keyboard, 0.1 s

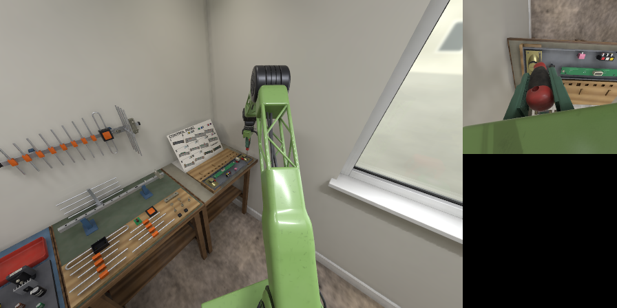R 123 601 993, 1 100 0, -39 1 -92, 32. Base. Camera 760, 0 56 83, 100 0 0

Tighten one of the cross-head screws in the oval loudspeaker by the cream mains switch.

> x31
